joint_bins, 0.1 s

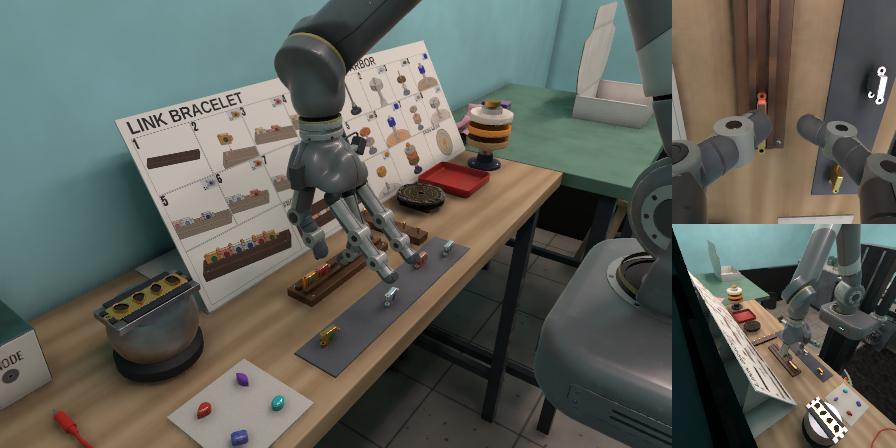R joints 23 22 40 118 -33 60 -171, 488 87 71, -8 0 -100, -100 -1 8, 19, tips 0 -22 175, 30 120 161, 0 20 178, -30 122 159. Torso joints 705. Camera 79 600 473, 54 -69 -48, -79 -61 0

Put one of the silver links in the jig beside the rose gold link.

145 123 144 139 129 124 127 33 128 128 128 128 128 128 128 128 128 128 128 128 128
